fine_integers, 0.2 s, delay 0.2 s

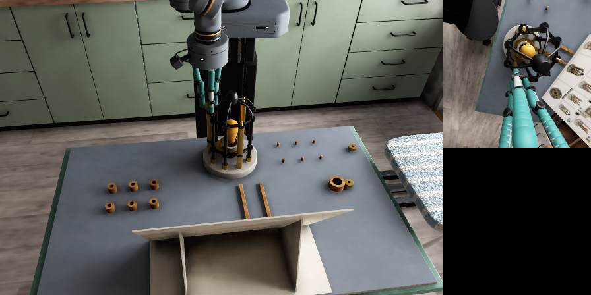R 429 -64 223, 0 0 -100, 32 95 0, 24. Base. Camera 1279 -61 863, -72 3 -69, 3 100 1
42928,-6404,22282,-5117,-30995,-41,2375,0,0,0

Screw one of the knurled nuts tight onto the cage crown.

43027,-6425,22180,-16110,-26982,-35,1804,1,-6,0
